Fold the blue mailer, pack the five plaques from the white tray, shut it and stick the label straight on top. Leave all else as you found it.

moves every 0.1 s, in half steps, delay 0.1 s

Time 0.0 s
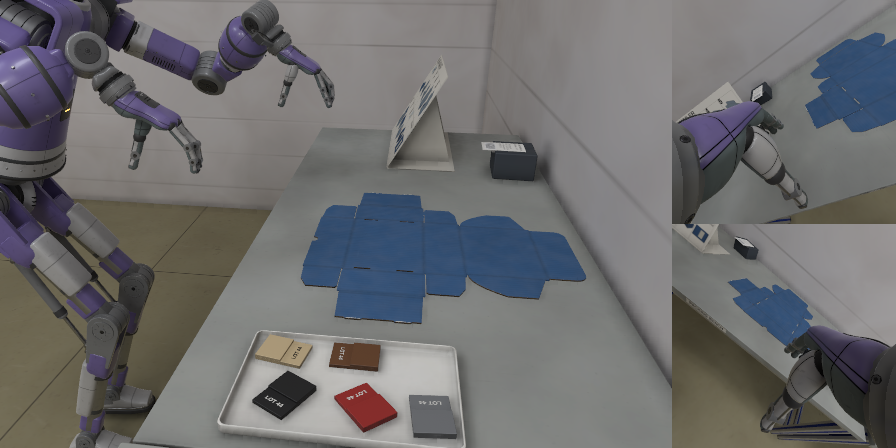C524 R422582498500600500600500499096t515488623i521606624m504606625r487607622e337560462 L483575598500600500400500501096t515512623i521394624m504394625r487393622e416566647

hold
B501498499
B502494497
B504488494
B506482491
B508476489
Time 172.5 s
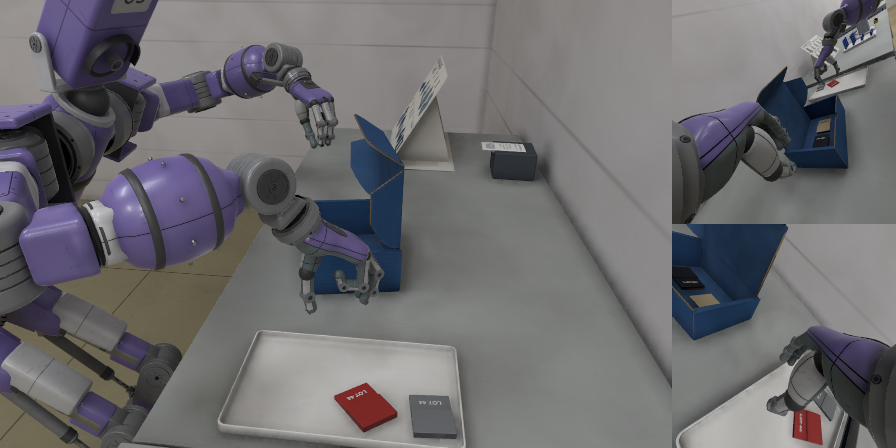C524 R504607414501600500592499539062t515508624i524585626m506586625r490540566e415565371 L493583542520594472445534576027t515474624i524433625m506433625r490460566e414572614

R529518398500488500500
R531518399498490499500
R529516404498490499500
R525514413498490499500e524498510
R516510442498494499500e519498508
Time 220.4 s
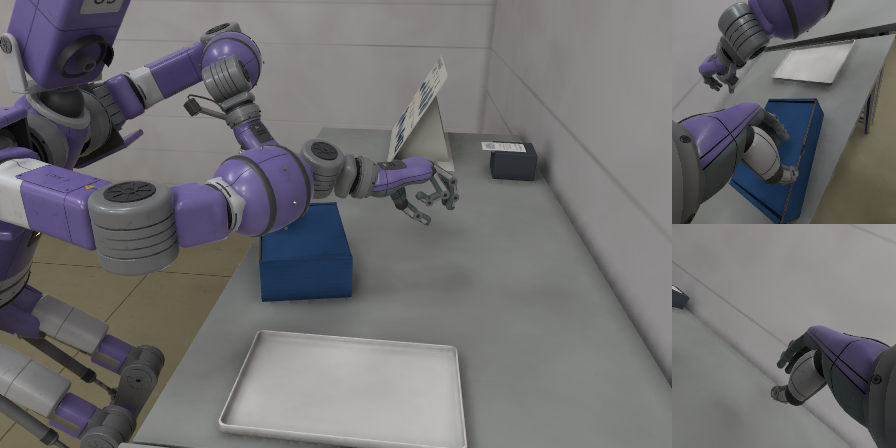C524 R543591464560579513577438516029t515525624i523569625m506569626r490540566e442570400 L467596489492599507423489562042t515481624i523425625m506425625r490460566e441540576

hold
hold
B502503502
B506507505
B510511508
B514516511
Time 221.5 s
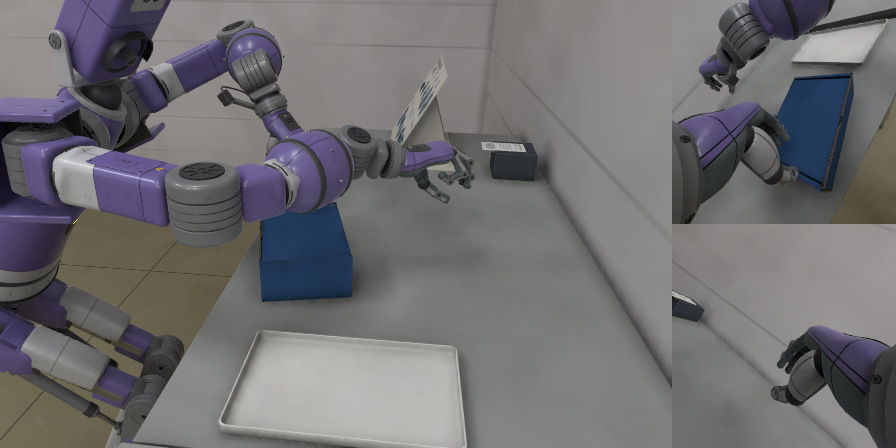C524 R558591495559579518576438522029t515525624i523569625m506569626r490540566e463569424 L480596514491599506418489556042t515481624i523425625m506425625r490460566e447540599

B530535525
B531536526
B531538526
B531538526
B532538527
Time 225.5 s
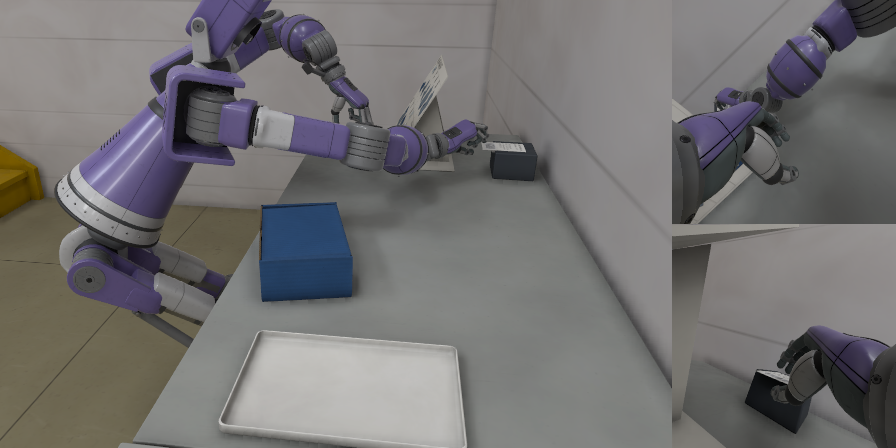C524 R599610622568553551557418508029t515525624i523568625m506568626r490540566e516585533 L510596603490599504406489533042t515481624i523425625m506425625r490460566e456540676

R523504513t500509498i500497499m500496498r500500498
R521502513t500502500i500497500m500497500r500500501
R519500512t500502500i500499500m500498500r500501500
R512500508t500497501m500500501r500500501
Rt500502500i500496500m500496500
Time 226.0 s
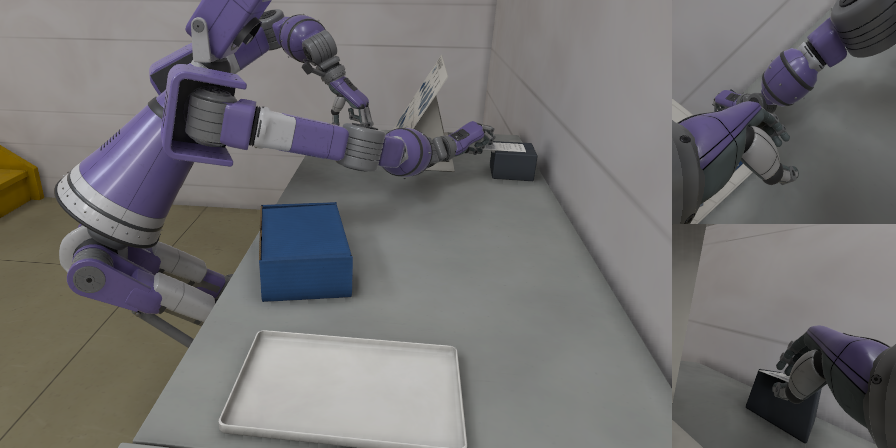C524 R605610625568552551557418508020t515530624i523566625m506565625r490541566e515587541 L510596603490599504406489533042t515481624i523425625m506425625r490460566e456540676

Rt500503500i500496500
Rm500495500
Rt500503500i500496500m500496500
Rt500503500i500496500m500496500
Ri500496500m500495500
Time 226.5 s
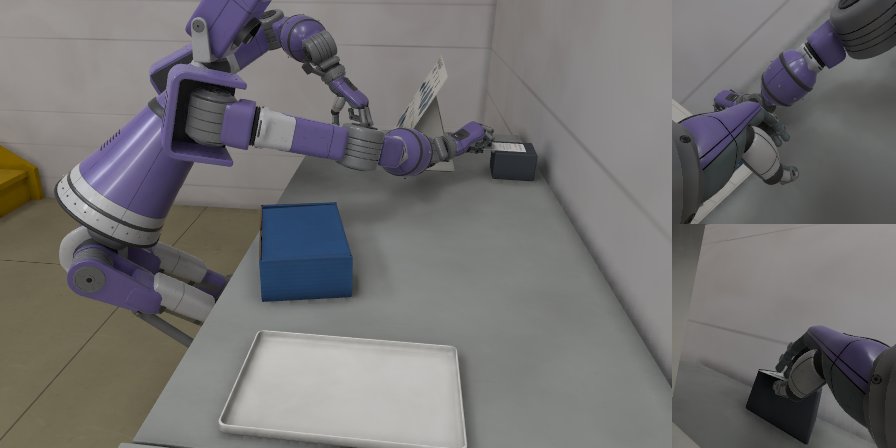C524 R605610625568552551557418508010t516534624i523560625m506558625r490540566e515587541 L510596603490599504406489533042t515481624i523425625m506425625r490460566e456540676

Rt499503500i500496500m500498500
R500500500t499503501i500496501m500501500
Ri500496500
Rt500505500i500494500
Rt500507500
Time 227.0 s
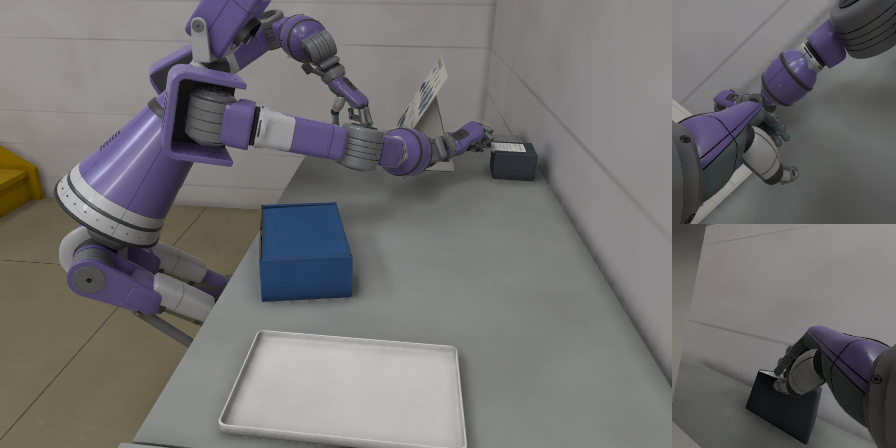C524 R604610625568552551557418508005t515536625i524554626m506558625r490540566e515587541 L510596603490599504406489533042t515481624i523425625m506425625r490460566e456540676

Rt500506498i500498499m500498499
Rt501512496i499496498m500495498r500500498
Rt502517492i498493496m500492496r500500497e496512501
Ri498492496e492526500
Rt501515494r500500497e489534501
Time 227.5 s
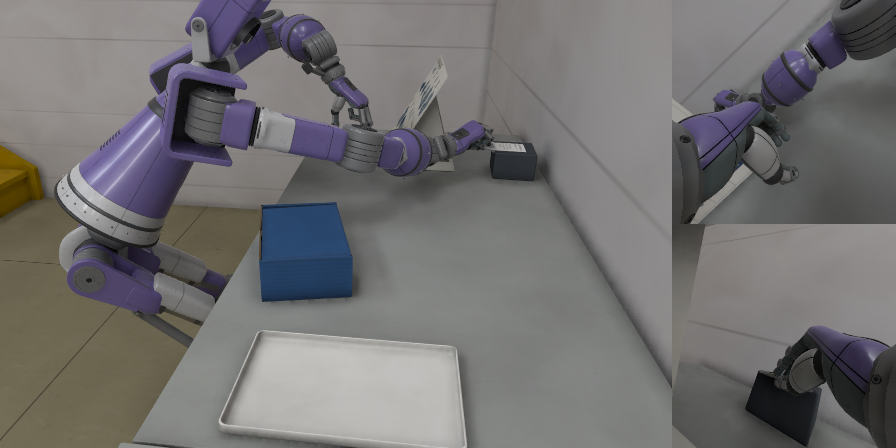C524 R605609625568552551557418507000t516541624i524553625m506557624r490540563e514589541 L510596603490599504406489533042t515481624i523425625m506425625r490460566e456540676

Rt501513495m499493497r500500497e487538500
Re487538502
Rr500500497e486536504
Re485536508
Re483534509
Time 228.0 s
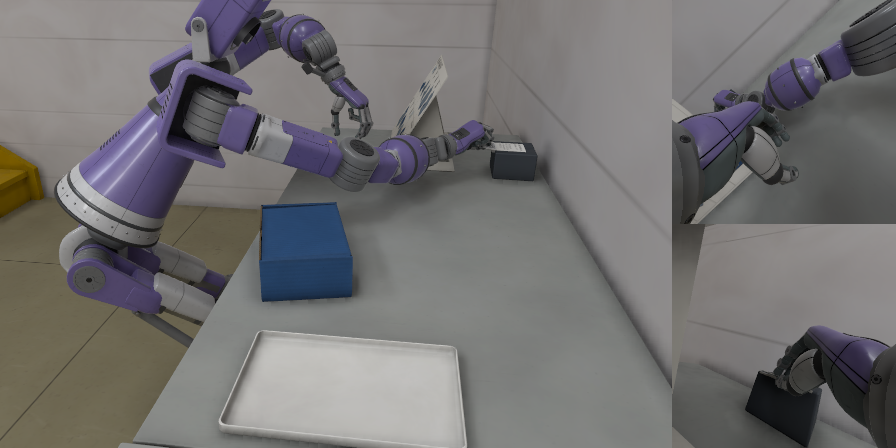C524 R605609626568552551557418508000t515541623i524552625m506557624r490540559e511598542 L510596603490599504406489533042t515481624i523425625m506425625r490460566e456540676

Rr500501498e481532513
Re481530515
Re480530517
R501502498r500501499e483524516
R501494498e492510506
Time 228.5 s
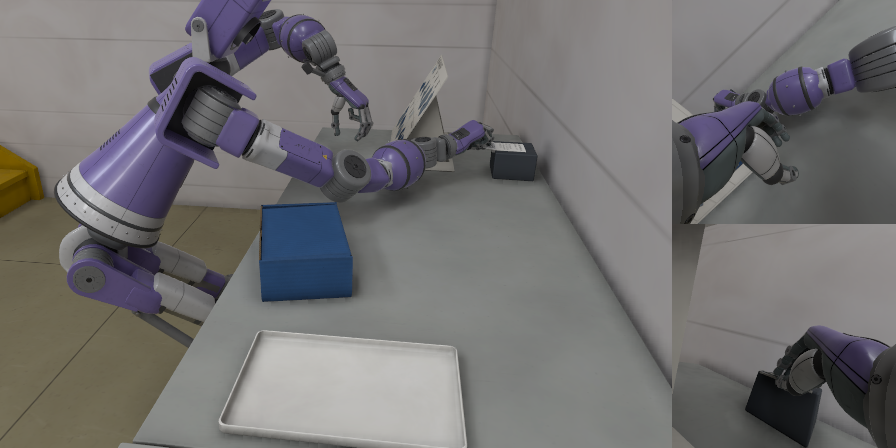C524 R605609626568552551557418508000t515541623i524552625m506556624r490541557e506606546 L510596603490599504406489533042t515481624i523425625m506425625r490460566e456540676

R501484496e504496495
R504472493i497491497r500501499e510488486
R506460487i497492497m500496499e515482479
R507446477t501507498i498494498m500498500e520476469
R507434469m500498499e524468457
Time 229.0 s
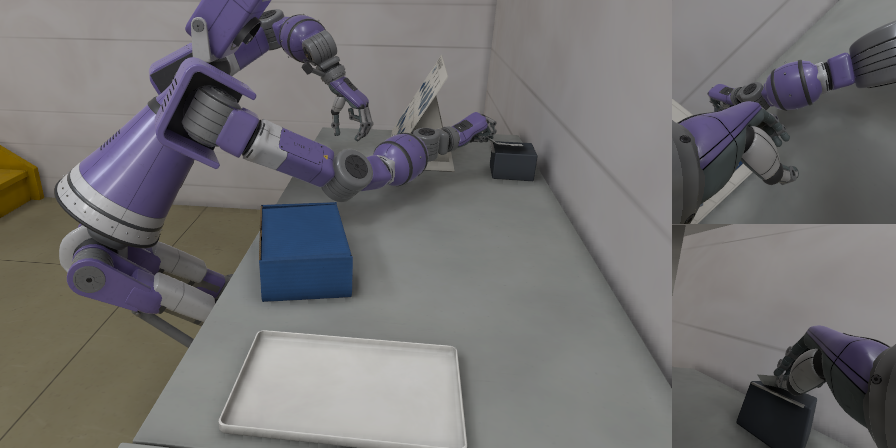C524 R606600622568552551557418507000t515542623i523552625m506555624r490543556e509602541 L510596603490599504406489533042t515481624i523425625m506425625r490460566e456540676

R505432462e524466449
R497434455500498500500e521468438
R479452445502494501500e510482419
R461472436504492501500e498496403
R448490430504488501500t502509497m500496498e487506393
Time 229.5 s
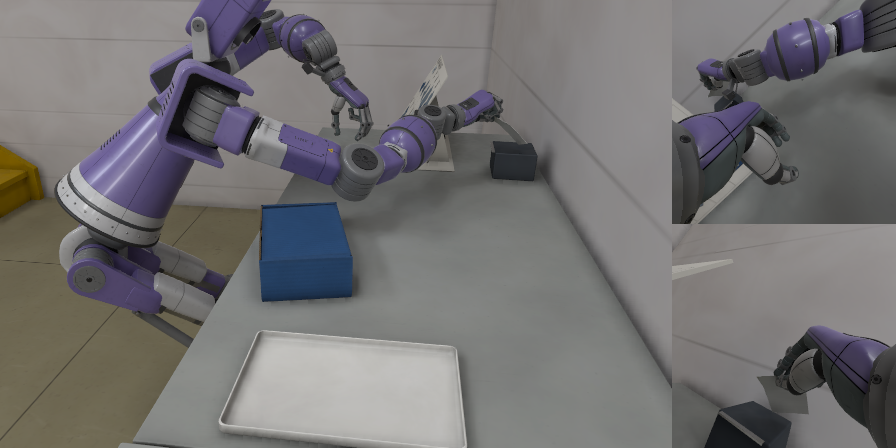C524 R602586609567551554557418508000t515542624i523552625m506555624r490543556e513597522 L510596603490599504406489533042t515481624i523425625m506425625r490460566e456540676

R441496425504486499500t502510496i499493497e477508390
R437498424504486499500t502512495i498492496m500495497
R438502422504486501500
R439502420503486503500t502513495m500494497
R439500420503486503500i498491497
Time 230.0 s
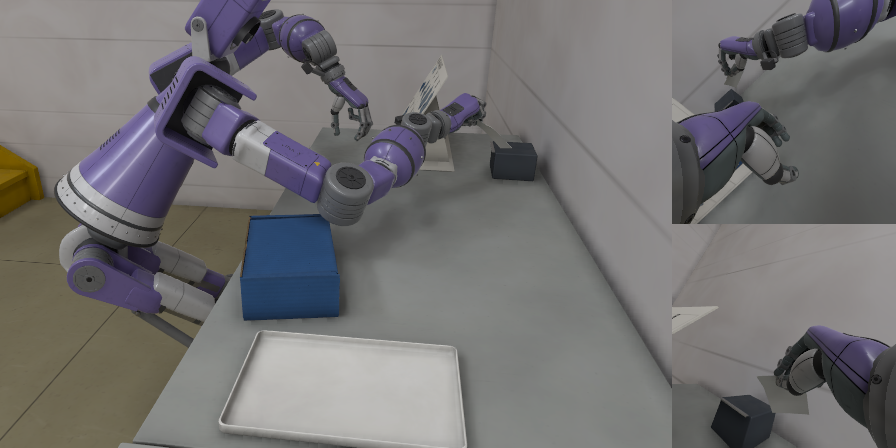C524 R583585587558550564556418513000t515542623i523552625m506555624r490543556e504597493 L510596603490599504406489533042t515481624i523425625m506425625r490460566e456540676

R437498420504486501500
R436498424506486500500
R438498422506486500500
R440498423504486501500
R441496427504486501500
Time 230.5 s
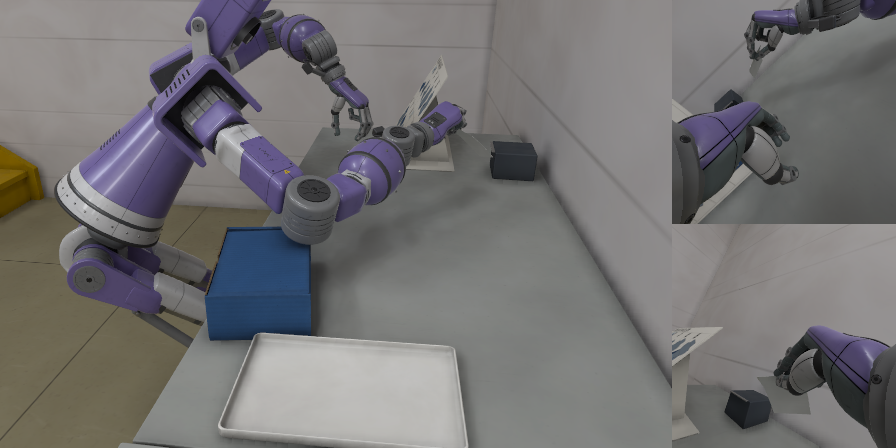C524 R566584566550547573554418516000t515542623i523551625m507555624r490543556e486594470 L510596603490599504406489533042t515481624i523425625m506425625r490460566e456540676

R443496432504488501500
R448498438502488501500
R453500442502488501500
R456500445504490501500
R453498442504490501500e430510476
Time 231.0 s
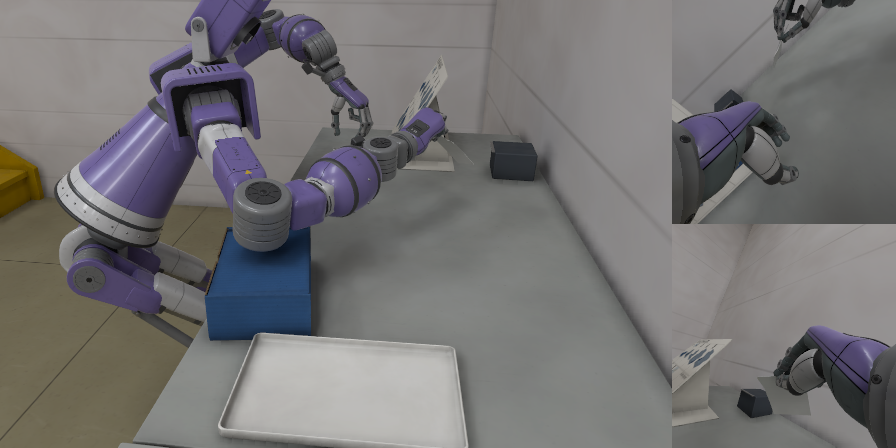C524 R553583551543545578553418519000t515542623i523551625m507555624r490543556e468591458 L510596603490599504406489533042t515481624i523425625m506425625r490460566e456540676

R452498439504490501500e428514482
R450500437502490501500e427514486
R447500434502488499500e424516489
R460500448502490501500e443512495
R478500468e469508499
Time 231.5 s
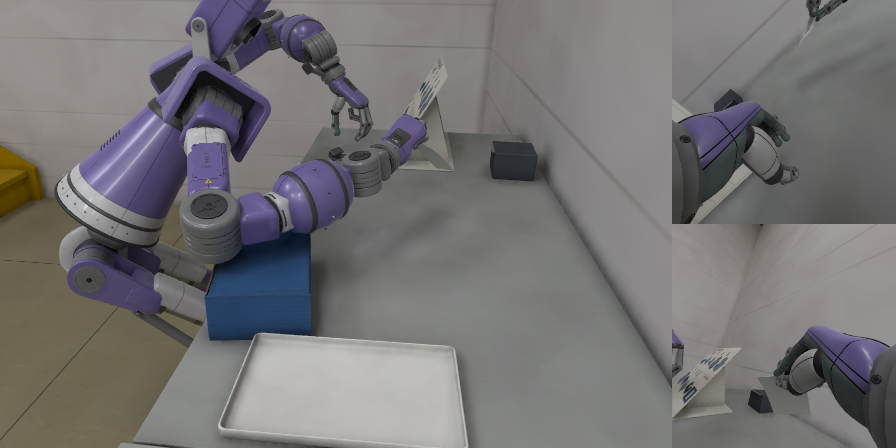C524 R540582536535543583552417522000t515542623i523551625m507555624r490543556e449595454 L510596603490599504406489533042t515481624i523425625m506425625r490460566e456540676

R493500488502498501500e487504500
Rt502507498i499494497m499497499e496500499
hold
hold
hold
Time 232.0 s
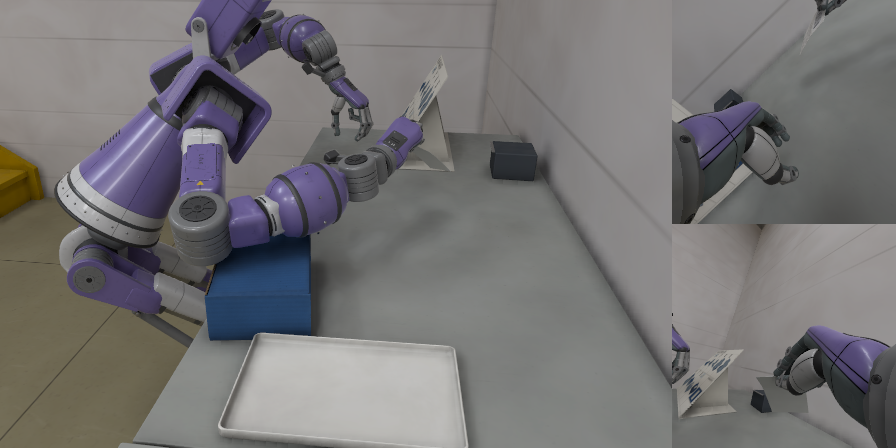C524 R539582534534543584552417521000t515542624i524551625m506555624r490543556e448595454 L510596603490599504406489533042t515481624i523425625m506425625r490460566e456540676

hold
hold
hold
R499500502
hold
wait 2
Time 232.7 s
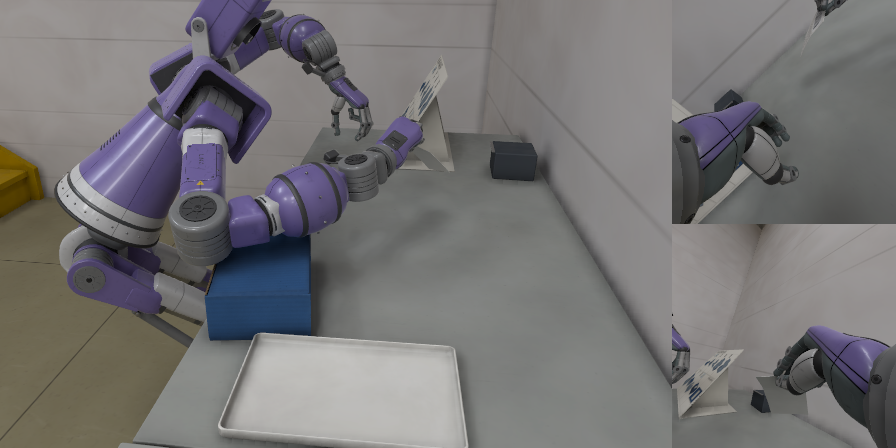C524 R539582535534543584552417521000t515542624i524551625m506555624r490543556e448595454 L510596603490599504406489533042t515481624i523425625m506425625r490460566e456540676

hold
Re500478492
Re502462488
Re502462488
Re503466490
Re504470493
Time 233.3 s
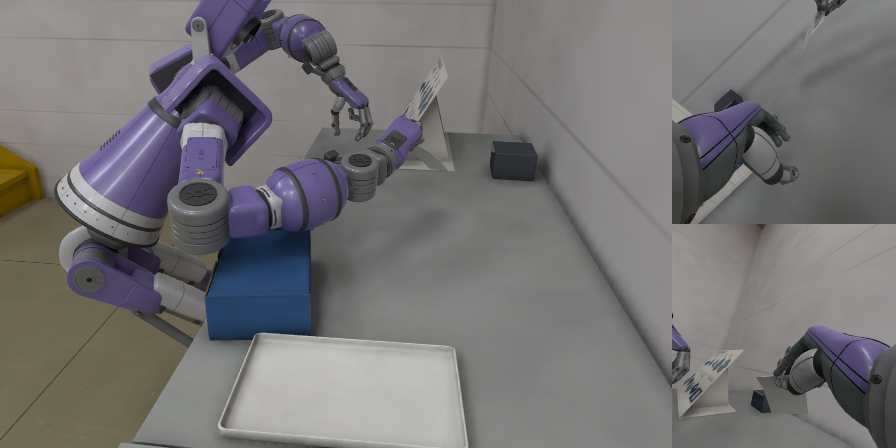C524 R539582534534543584552417521000t515542624i524551625m506555624r490543556e448587452 L510596603490599504406489533042t515481624i523425625m506425625r490460566e456540676

Re504468493
Re506472495
hold
hold
hold
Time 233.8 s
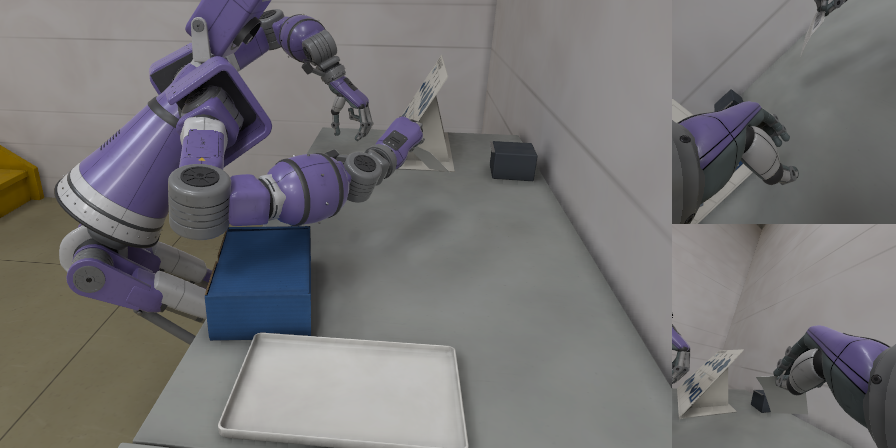C524 R539582535534543584552417521000t515542624i524551625m506555624r490543556e449582451 L510596603490599504406489533042t515481624i523425625m506425625r490460566e456540676

hold
B497499498
B490495494
B481489488
B472484482
B464480478
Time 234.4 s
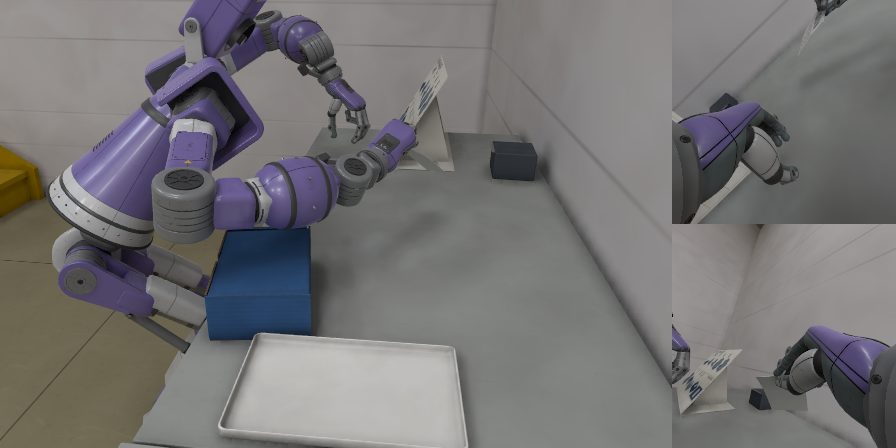C524 R532582524537543582552417520000t515542624i524551625m506555624r490543556e439582443 L506596594490599504407489536042t515481624i523425625m506425625r490460566e454540668

B457476474
B452474470
R499500498 B447472466
B444470465
B441468463
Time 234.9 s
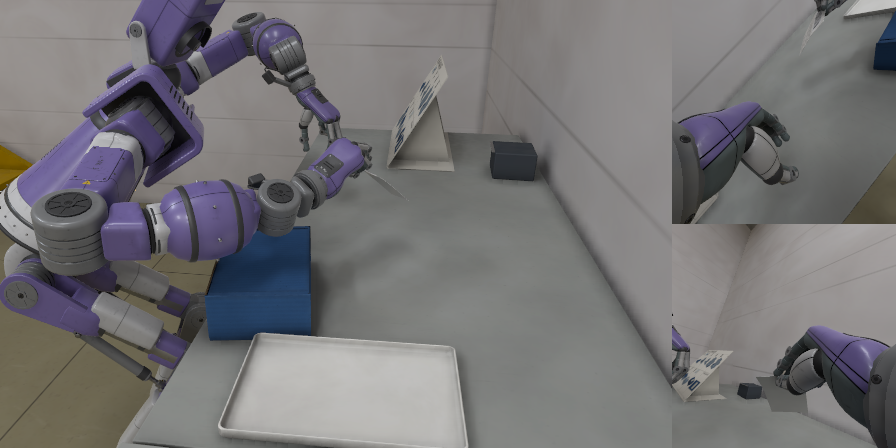C524 R500582483548543577554417513000t515542624i524551625m506555624r490543556e402582418 L483596556490599505413489548042t515481624i523425625m506425625r490460566e444540640

B442469463
B442469464
B443470465
B446471466
B450473468
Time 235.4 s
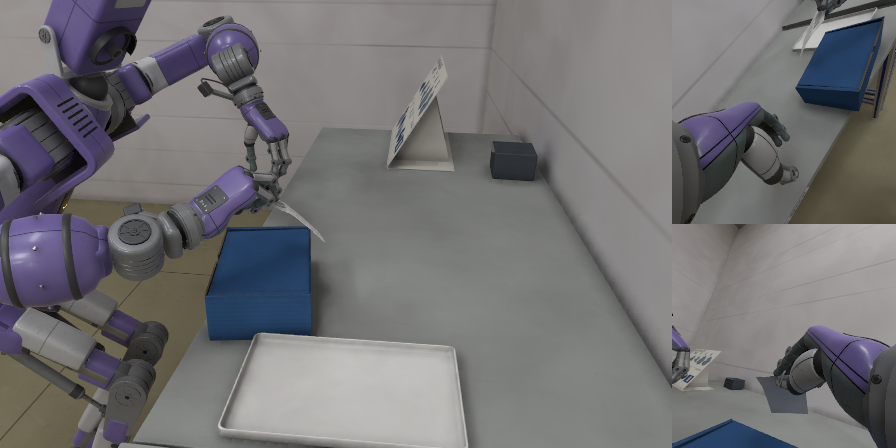C524 R463582446558543570555417505000t515542624i524551625m506555624r490543556e356582395 L456596520491599507420489559042t515481624i523425625m506425625r490460566e428540609

B456476472
B463480477
B471484482
B479488487
B488493492
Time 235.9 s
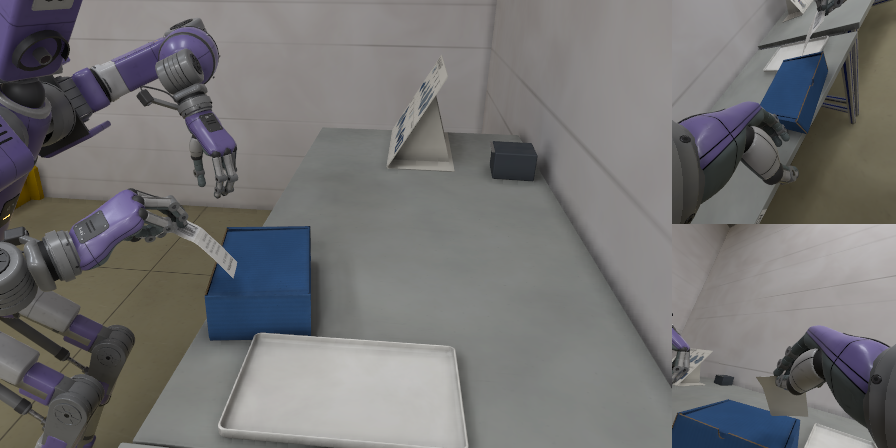C524 R441582429562543566556417501000t515542624i524551625m506555624r490543556e327582384 L439596503492599508425489565042t515481624i523425625m506425625r490460566e416540591

hold
hold
hold
hold
hold
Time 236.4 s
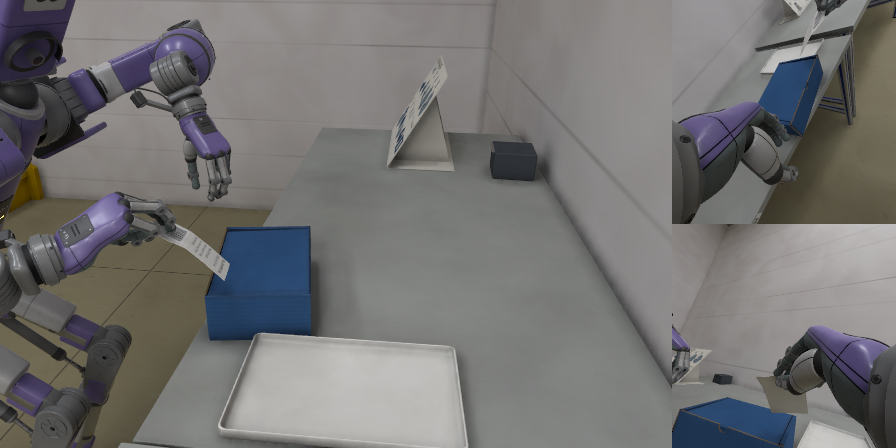C524 R440582428563543565556417501000t515542624i524551625m506555624r490543556e325582383 L439596503492599507425489565042t515481624i523425625m506425625r490460566e415540590

hold
hold
R521502521505502504500 L536500484500516500500
R539502543508504509500 L572500470502530501500
R546502548508504509500 L583504467501534502500
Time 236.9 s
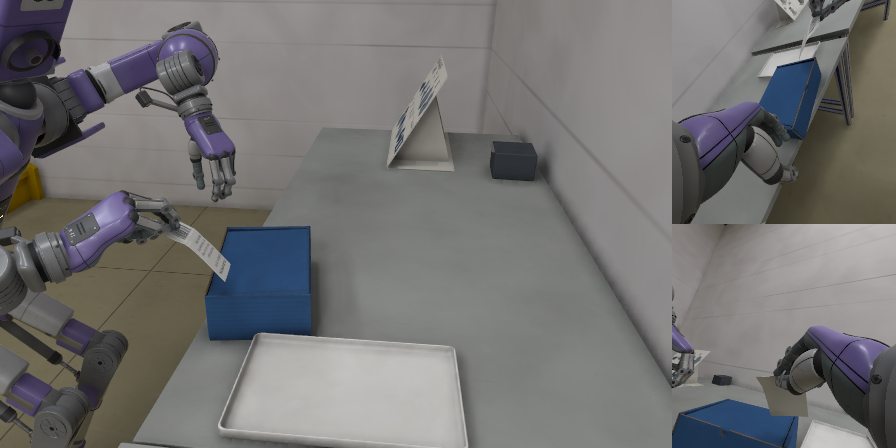C524 R444582432562543566558419498000t515542624i524551625m506555624r490543556e330583382 L446596499492599509433488573042t515481624i523425625m506425625r490460566e418542587

R543502545508504509500t503509497i498493497m500496498 L579502468502534501500
R538502541510504509500t503511496m500495498 L573500468500532500500e525520451
R538502541510504507500t504512495i498492496m500494497 L572500470500530500500
R539502543508506507500 L574502470500530500500
R544502547508506509500i498491496 L581500468502534499500
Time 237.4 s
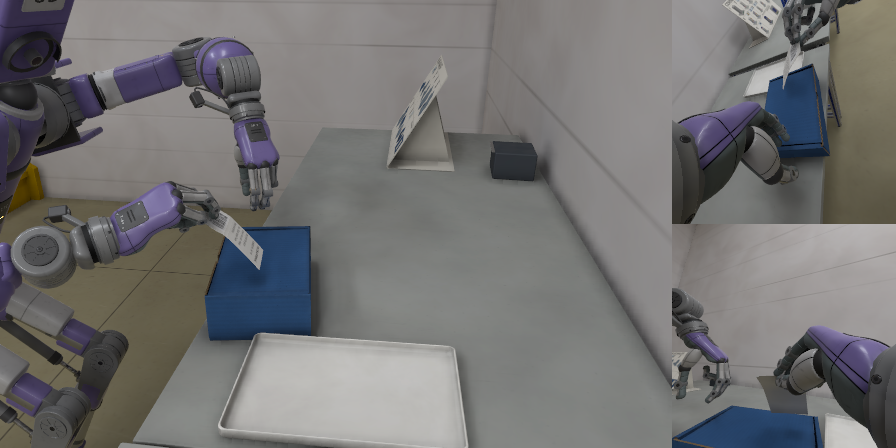C524 R455583444562542567564424489000t515542623i524551624m506555624r490543556e344592383 L467596491494599512458486590042t515481624i523425625m506425625r490460566e426550572

R545502550510504509500t503512496e566564529 L575500469502532499500
R542502546510504509500e563562534 L541502481500518500500
R533502542508502507500
R522500530505502504500 L501498502
R512504514t503511496i497492497
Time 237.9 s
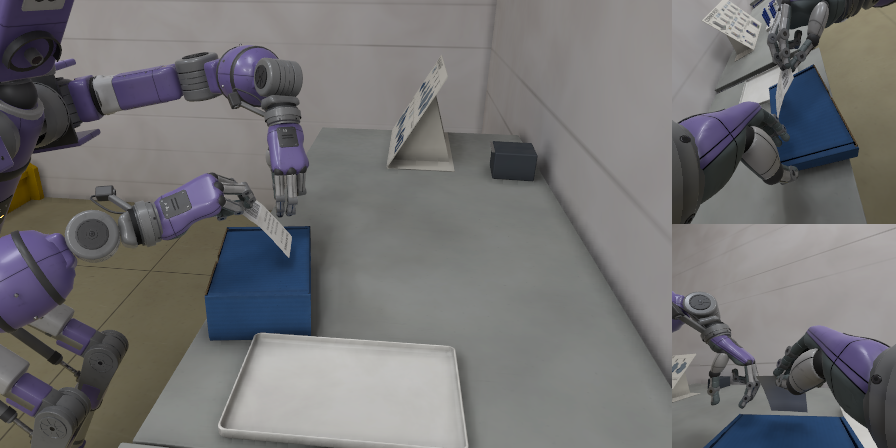C524 R465584455560542568569430482000t515542624i524551625m507555624r490543556e359606391 L477596487495599513472486595042t515481624i523425625m506425625r490460566e428553560

R505512504t502507498i498494498m499496499
R500522500502500501500
R496526499
R494524500m500497498
R485524500
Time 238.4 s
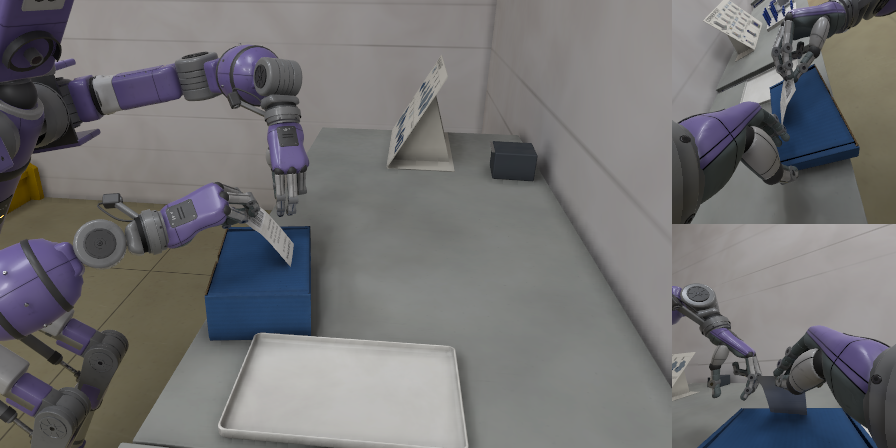C524 R465589456560541568569430481000t515541624i524551625m506554624r490543556e358609392 L477596487496599513472486595042t515481624i523425625m506425625r490460566e428553560

R482526499
R481528500
R483530501 L500502492
R485532500 L500510465
R490530499 L500514439
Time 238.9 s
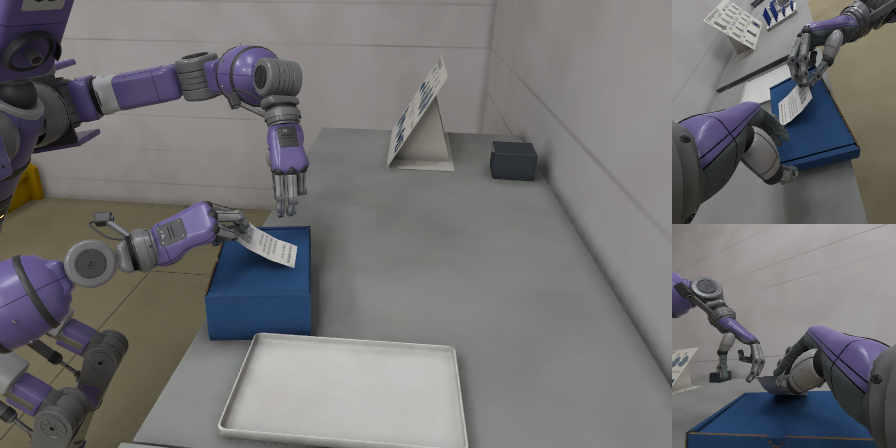C524 R460598456560541568569430481000t515541624i524551625m506555624r490543556e351613394 L477597482495599513472486595042t515481624i523425625m506425625r490460566e429554557

R494530498 L500516427
R496526499 L500516433e497506434
R498522501 L499520448e495506448
R498516501 L500522460e495508461
L499526475
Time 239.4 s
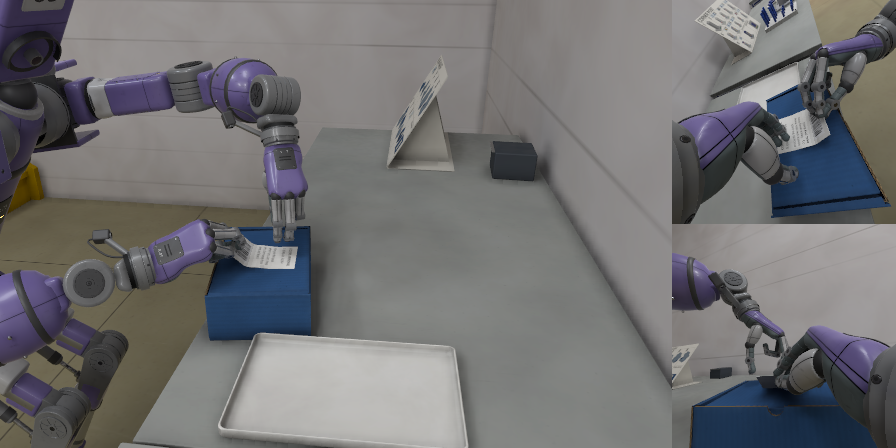C524 R459603456560541568569430481000t515541624i524551625m506555624r490543556e348615395 L477603467495599514472486595042t515481624i523425625m506425625r490460566e428556541

R500504500 L498528485
L500524494
Rt502505498i499496498m500498499 L501520498
R502500499t500501500i500499500m500499500 L499520502m500498501
Rt500499500i500501500m500501500 Li501497501m500496501
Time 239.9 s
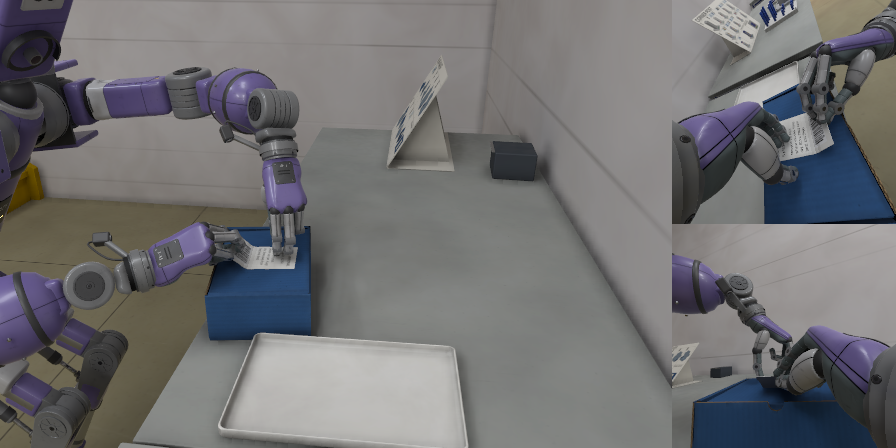C524 R459604456560541568569430481000t515541624i524552625m506555624r490543556e348615395 L477605465496599512471487595039t515481624i523427624m506428624r490460566e428558540

R504502499t500499500i500502500m500502500 Li501497502
R505504497i500500499m500500499 Li501496502m500495502
R505504497t500499500i500501500m500501500 Lm501494502
Rt499494500i500505500m500505500 Li501495502
R498504499t499491500i500509500m500507501r500498505 Li501494502
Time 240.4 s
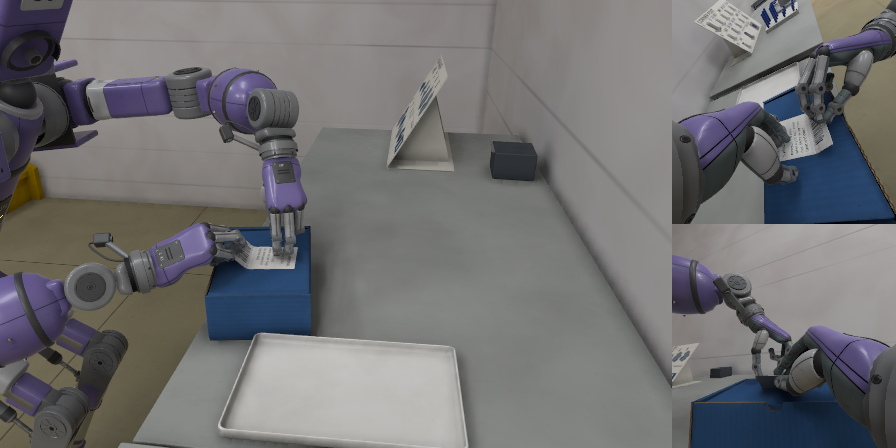C524 R459604455560541568569430481001t516540624i524554625m506557624r490543556e348615395 L477605465496599511471488595040t515481624i523427625m506426625r490460566e428558540

R490504499t498489500r500499505 L499520502m500494502
R486500498t499492500i500504501m500501501r500500506 Li501493501
R484496497500500500500t501495500r500499506
R486492498m500499500 Li501492500
R487490500t504497501
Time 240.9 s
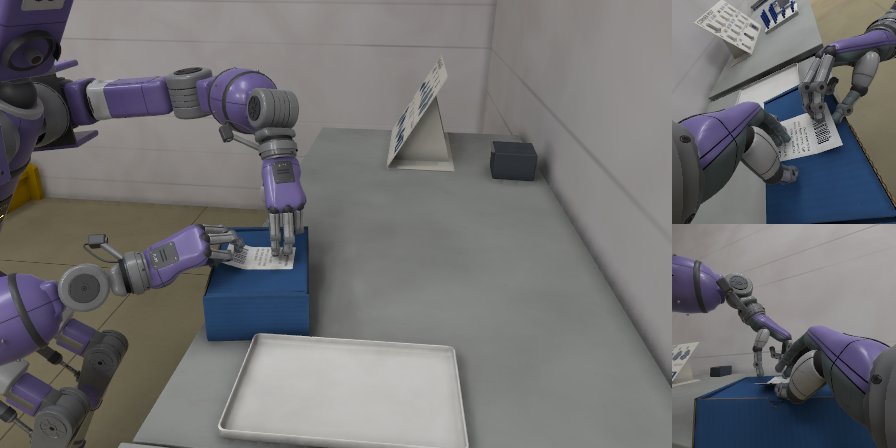C524 R457604455561542568569430481016t511530624i524561626m506561625r490541565e345615395 L477605465496599511472488595041t515481624i524427625m507425625r490460566e428558540

R487486500r500500501 Li500492501
R488484498t506500501r500500501 Li500492501
R494488498t501503500
R496488499
R496486501
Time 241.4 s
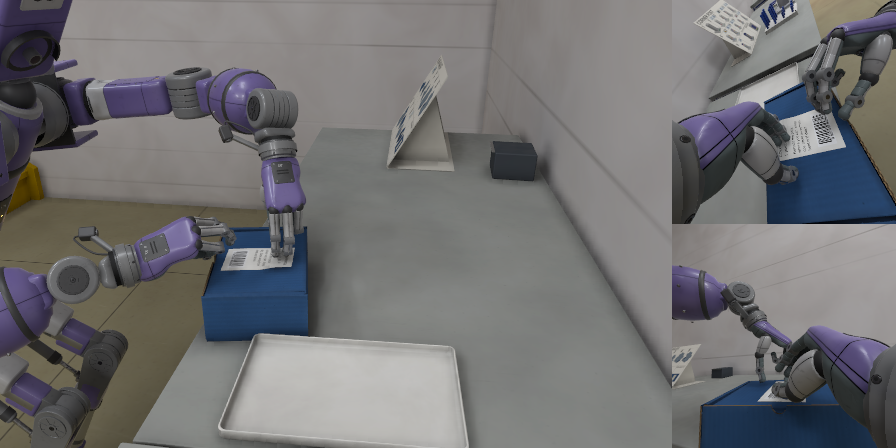C524 R454600455560542568569430481016t516531625i524561626m506561625r490540566e343613394 L477605465496599511472488595042t515481624i524425625m506424625r490460566e428558540

R496488501t499501500
hold
hold
hold
hold
Li500493500
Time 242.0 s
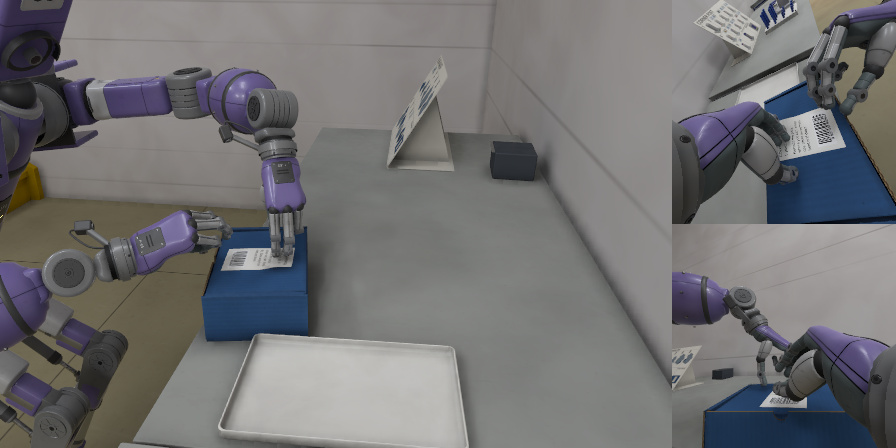C524 R453599455560542568569430481015t515532625i524561626m506561625r490540566e343613394 L477605465497599511472488595042t515481624i524425625m506424625r490460566e428558540

R503502497 Lm500497502
hold
Li500494501
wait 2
R503492497477490514500t500497500i500504500m500504501 Li500495501
R501484496454482528500t500491500i500510500m500509501e543332415
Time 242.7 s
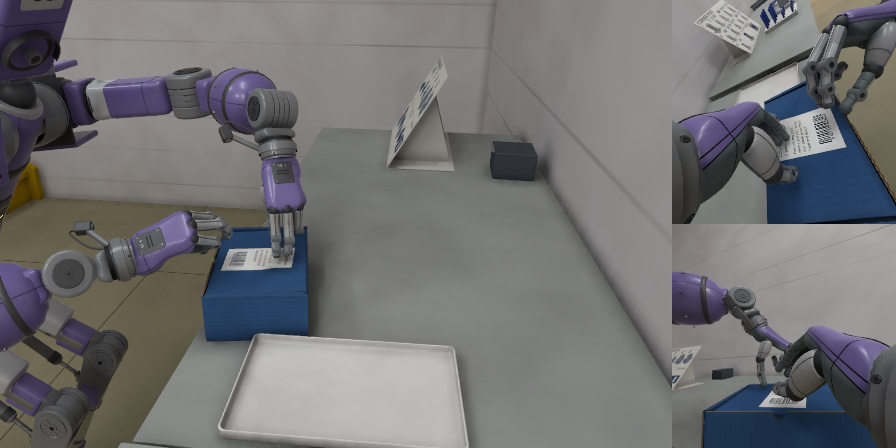C524 R453599455559544568571431483015t515531625i524561626m506561625r490540566e345605389 L477605465497599511472488595043t515481624i524424625m506425625r490460566e428558540

R500484494454482528500t500486500i500515500m500514500e540334437
R499490491461486524500t500483500i500517500m500517500e530390471 Li500495501
R501492490464490522500t500485500i500514500m500515500
R503494497467488519500 Li500496500
R506498500469488518500
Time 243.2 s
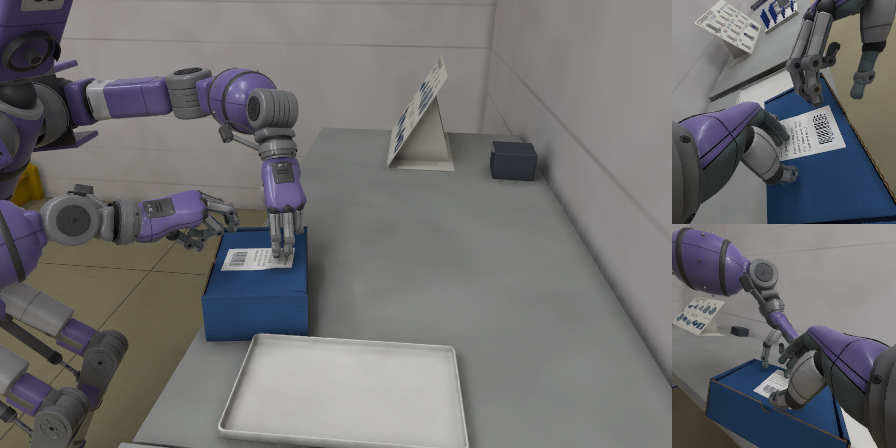C524 R452597453536579550584450518056t515512625i524582626m506582626r490540566e355581381 L477605465497599511472488595042t515481624i523424626m506425625r490460566e428558540

R508502500471488518500
R510504501471488518500 Li500497501
R511506504472488516500
R513508504474490517500
R516510503474492517500
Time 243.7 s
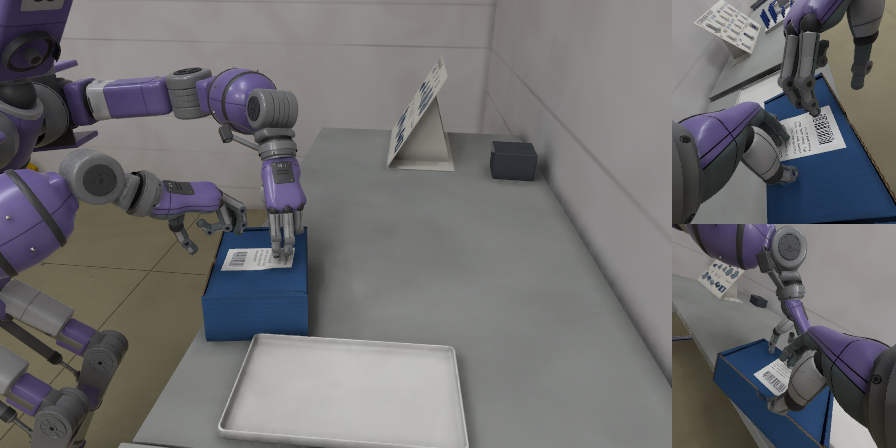C524 R453598453516595527588474540061t515509625i524584626m506585626r490540566e371587386 L477605465497599511472488595042t515481624i523424626m506425625r490460566e428558540

R516510503477492514500 Li501497500
R514510502479492513500
R512510502480492511500
R514512502480494511500
R514514502482494511500 Li500498500m499496502
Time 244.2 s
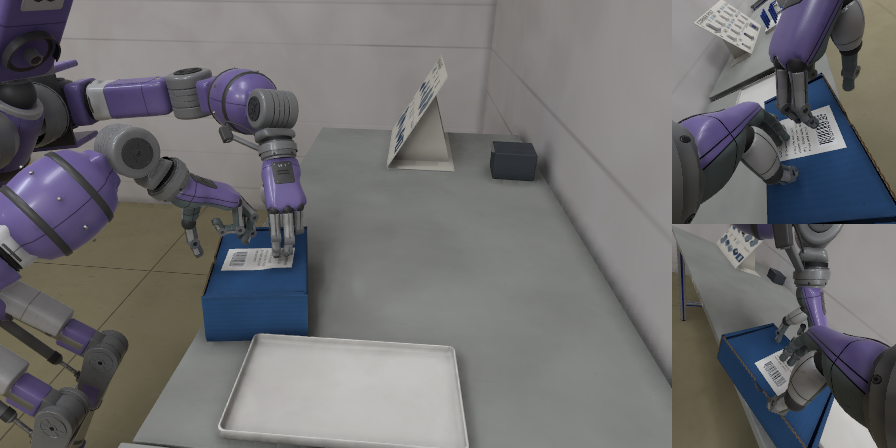C524 R456601452503600508586494550061t515509625i524584626m506585626r490540566e384587392 L477605465497599511472488595042t515481624i524424625m507425625r490460566e428558540

R514514502484494510500
R510516503488496507500 Li500498501
R508520502
R508522500498498501500 Li501498501
R506524500
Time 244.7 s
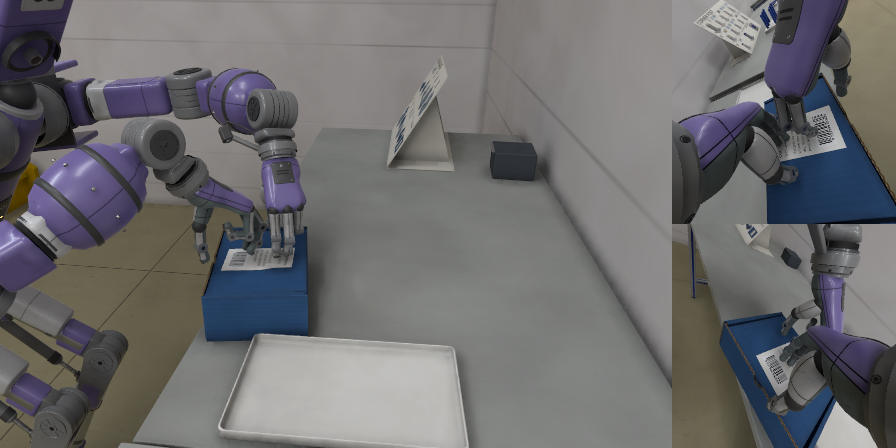C524 R458605453497600498585503553061t515509625i524584626m506585626r490540566e389587396 L477605465497599511472488595042t515481624i523424626m506425625r490460566e428558540

R504518499
Rm500501500
R492512498 Li501499500
R484512497
R477512499 Lm500496502
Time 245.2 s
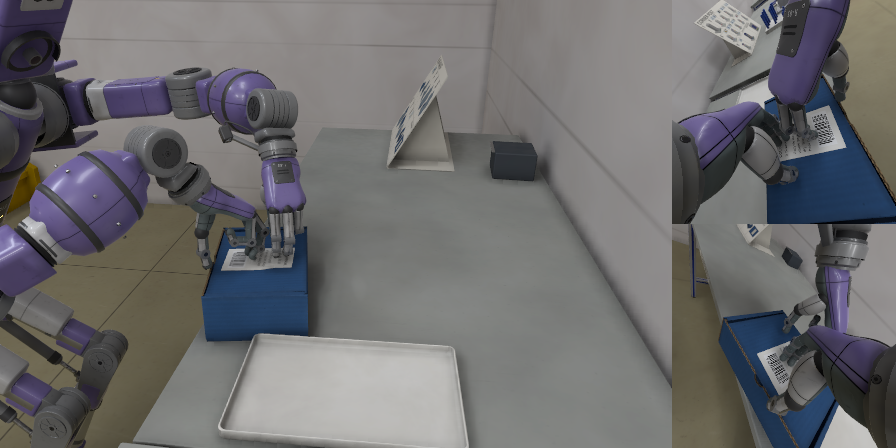C524 R457606453499600499584502554062t515509625i524586626m506586625r490540566e387588395 L477605465497599511471488595042t515481624i524424626m506425625r490460566e428558540

R473510498
R473510498i500498500
R475510499 L502518507
R482498499499502502500i500497499m500498501 L501504511i501499500
R491484501502502499500 L502484515
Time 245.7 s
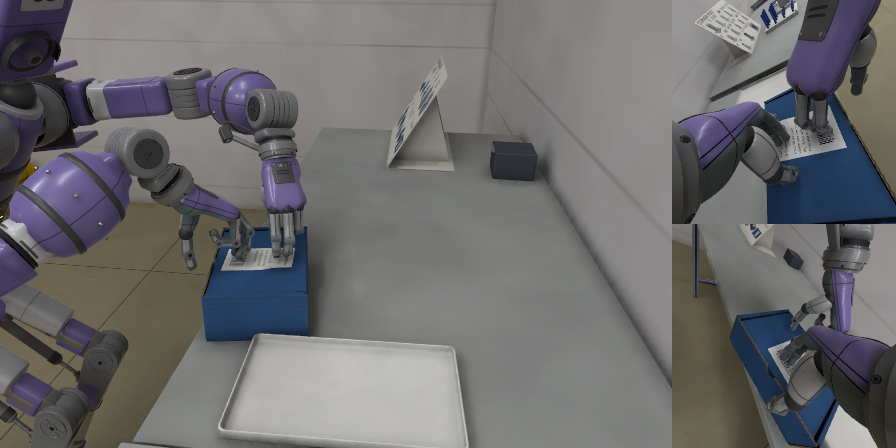C524 R451606452499600499585502553061t515509625i524585625m506585625r490540566e383587392 L477605465496599512472488595043t515481624i524424626m507423626r490460566e428558541

R503488509513508479500i500499500 L502468515i500501500
R507506517524514457500 L498456514t500502500i499499500m500500499
R505518516524516455500i500501501 L483460528497494497500t500508500i499494500m500496498
R505522516520516462500i500501500m500501499 L466472550490484493500t500513500i499488500m500491498e500470609
R507522517516516467500 L457478566486480491500i500490500m500491499e494468630
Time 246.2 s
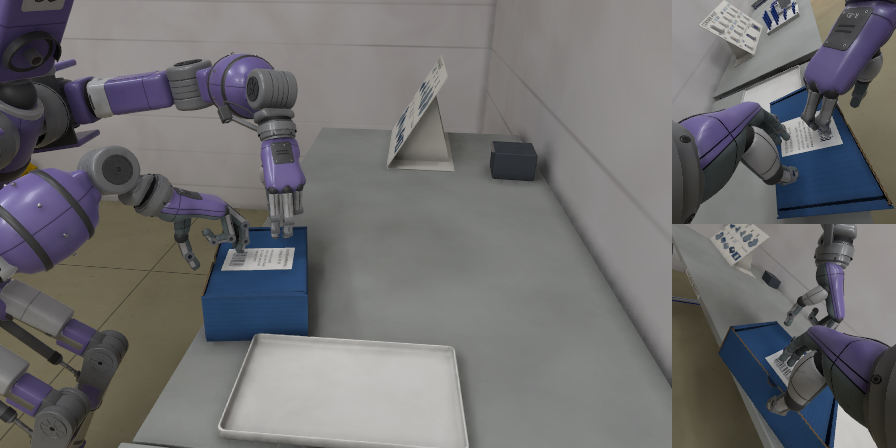C524 R453607456527596512586471542060t515509625i524584626m506584626r490540566e370591387 L475597471497599511468489594051t515486624i524420626m506419626r490460566e429552553

R514516515511510478500 L445476577483476493500e479470636
R527508508505504489500e512518510 L437474583481474492500e464470637
R537504507 L432472592480472492500
R537500507 L431470594480472492500
R536502507 L433470590480472490500
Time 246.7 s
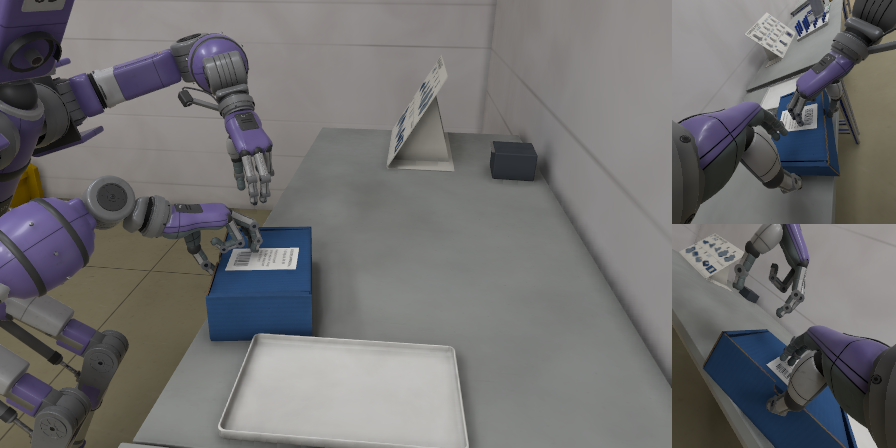C524 R460610459541590517583456534062t515508625i524585625m506585625r490540566e372597390 L459589492506600494446508584068t515494624i524412625m506412625r490460566e417545590

R539502504 L434472586480472490500
R536500505t500502499 L458482554487482496500
R538500505 L488494519
R539502504
R532500504 L502502499502500501500
